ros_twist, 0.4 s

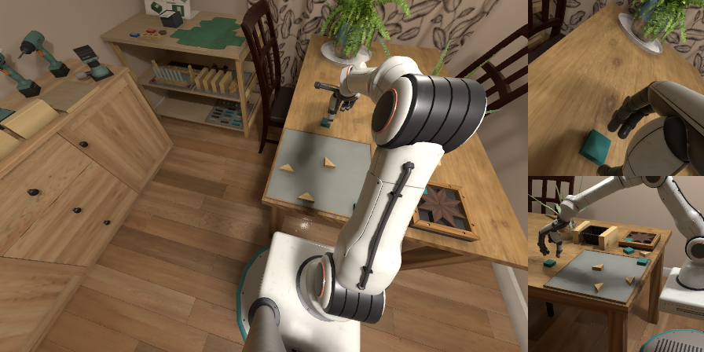R 782 51 70, 0 0 -100, 99 -12 0, 55, tips 21 29 176, 34 105 178, 9 105 178, -14 57 94, -30 55 84. Base. Camera 8 175 668, 50 14 -85, 27 -96 0

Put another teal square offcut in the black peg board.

twist: {linear: {x: 0.032, y: 0.019, z: -0.047}, angular: {x: 0.00, y: 0.00, z: 0.02}}
gripper: {position: 0.055}
thumb: {thumb_x: 0.000, thumb_y: 0.000, thumb_z: 0.000}
index: {index_x: 0.000, index_y: 0.000, index_z: 0.000}
middle: {middle_x: 0.000, middle_y: 0.000, middle_z: 0.000}
ring: {ring_x: 0.000, ring_y: 0.000, ring_z: 0.000}
little: {little_x: 0.000, little_y: 0.000, little_z: 0.000}
cmd_vel: {linear: {x: 0.000, y: 0.000}, angular: {z: 0.000}}
